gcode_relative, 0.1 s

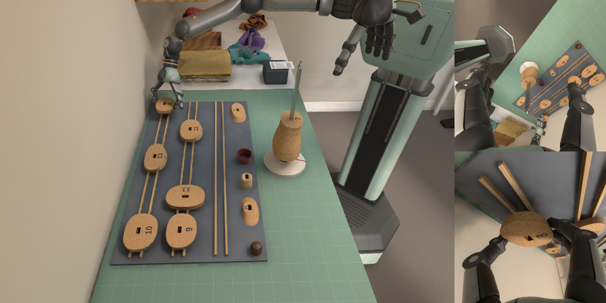R 604 -684 868, 50 23 -84, -39 92 2, 73, tips 0 -46 145, 23 36 147, 0 45 147, -23 86 142. L 530 12 1257, 0 0 -100, 98 -17 0, 126, tips 0 76 145, 23 -74 147, 0 -74 147, -23 -74 147. Base. Camera 1231 242 1575, -55 -50 -67, -68 74 0

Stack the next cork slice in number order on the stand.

T1 G91 G1 X11.2 Y18.9 Z5.9 A0.0 B0.0 C0.0 S58.1
